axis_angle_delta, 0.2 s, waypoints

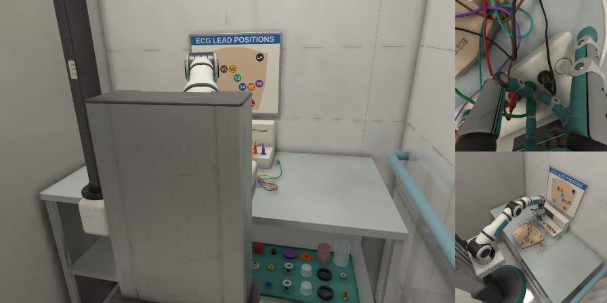R 754 212 75, 0 0 -100, 100 0 0, 16, tips 0 -13 130, 105 -34 136, 13 18 142, -7 10 130, -111 -36 129. Base. Camera -580 -215 570, 91 23 -35, 23 -97 -3

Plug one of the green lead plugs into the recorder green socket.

position: 0.0 -0.1 -0.1; rotation: 0.63 -0.78 -0.03 0.1; gripper: 1.4; thumb: 0.0 -0.5 0.3; index: 0.4 -0.1 -0.4; middle: -0.2 -0.3 -0.8; ring: -0.3 0.4 0.3; little: -0.2 0.0 0.0
base: 0.0 0.0 0.0
